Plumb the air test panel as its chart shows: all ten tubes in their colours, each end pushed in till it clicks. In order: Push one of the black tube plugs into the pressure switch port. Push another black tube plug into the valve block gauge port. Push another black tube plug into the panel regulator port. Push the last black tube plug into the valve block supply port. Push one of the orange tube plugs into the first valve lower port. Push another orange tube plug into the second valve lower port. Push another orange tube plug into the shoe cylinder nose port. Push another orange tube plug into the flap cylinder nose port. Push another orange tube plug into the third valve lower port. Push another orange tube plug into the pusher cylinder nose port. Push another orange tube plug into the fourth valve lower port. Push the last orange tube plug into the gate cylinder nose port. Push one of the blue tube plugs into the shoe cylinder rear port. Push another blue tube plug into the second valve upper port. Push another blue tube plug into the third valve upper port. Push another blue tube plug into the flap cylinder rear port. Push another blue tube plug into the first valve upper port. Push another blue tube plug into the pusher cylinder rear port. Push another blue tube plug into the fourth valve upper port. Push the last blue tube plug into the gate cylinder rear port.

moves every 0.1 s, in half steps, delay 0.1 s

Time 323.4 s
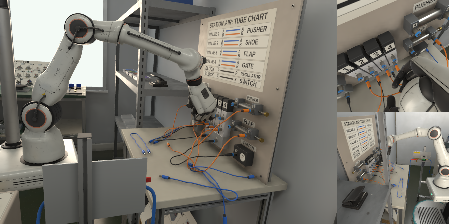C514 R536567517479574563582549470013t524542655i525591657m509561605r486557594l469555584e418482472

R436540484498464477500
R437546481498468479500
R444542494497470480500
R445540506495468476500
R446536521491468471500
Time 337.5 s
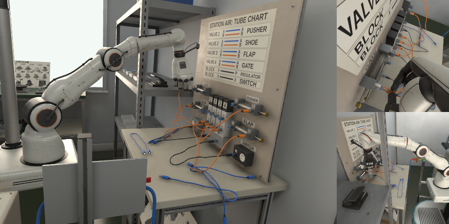C514 R531549584511586551521548415000t526553655i526578657m510564588r485562578l468560571e437509514

R498496494
hold
hold
hold
hold
hold
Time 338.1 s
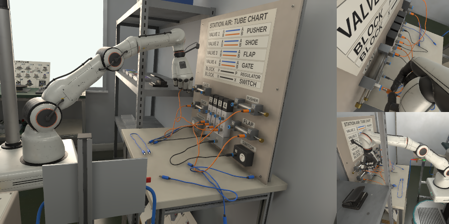C514 R530548584511586551521548415000t526553654i526578657m510564588r485561579l468560572e437508514

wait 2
R499500498
R499502498
R501502497
R501500497
R502500499
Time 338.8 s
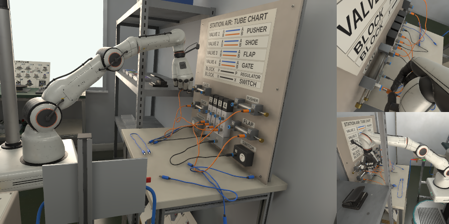C514 R531549584511586551521548415000t526553654i526578657m510564588r485561579l468560572e437509514

R504498499
R504498499
R504498499
Rt502510495i502491495
Rt502512494i502489494
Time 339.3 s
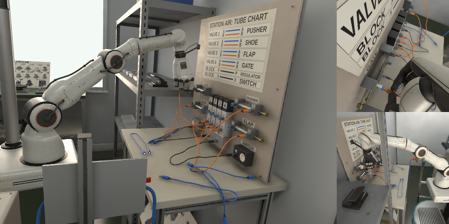C514 R532549585511586551521548415000t525553654i526578657m510564588r485561579l468560572e438511515

Rt503513493i503487493
Rt503515492i503485492
Rt503517491i503483490
Rt503519490i503482489
Rt504519490
